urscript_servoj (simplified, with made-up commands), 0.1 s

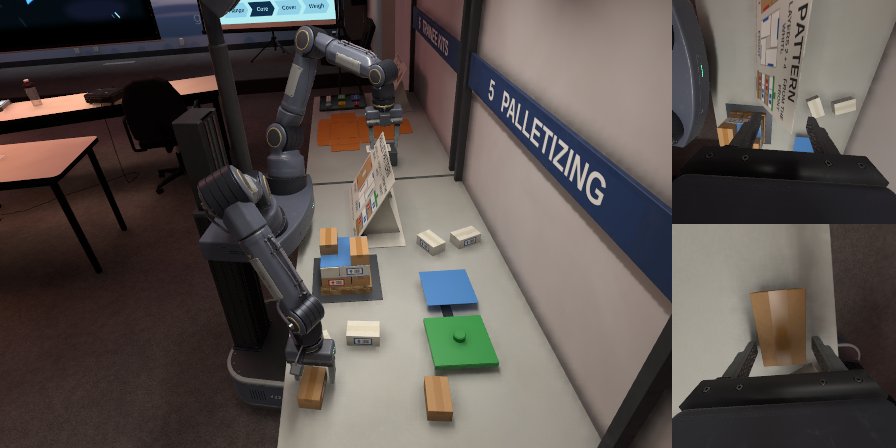R joints 67 41 15 92 -37 36 -120, 308 -570 24, 0 0 -100, -100 -2 0, 78. L joints -24 24 6 88 -20 79 -44, 435 75 362, 0 0 -100, 98 18 0, 66. Torso joints 583. Base. Camera 530 -1178 919, -18 80 -57, 98 17 -7
right: servoj([1.1757, 0.7215, 0.2679, 1.6082, -0.6423, 0.6253, -2.0964])
right: rq_move(74)
left: servoj([-0.4194, 0.4117, 0.1101, 1.5425, -0.3528, 1.3785, -0.7663])
left: rq_move(103)
set_torso([0.583])
set_base([0.000, 0.000, 0.0000])

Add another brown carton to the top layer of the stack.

right: servoj([1.1755, 0.7204, 0.2680, 1.6090, -0.6423, 0.6258, -2.0966])
right: rq_move(149)
